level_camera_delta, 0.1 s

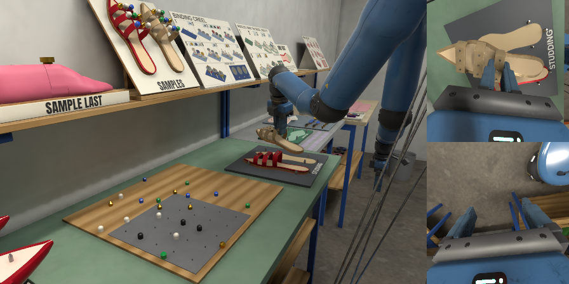R 744 564 1224, 0 100 0, -53 0 -85, 94. L 267 285 1141, 13 96 23, 53 13 -84, 17. Base. Camera 1243, 0 28 96, 100 0 0

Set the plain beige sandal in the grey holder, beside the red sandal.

R500500500 L513511509496482497483 B500500500
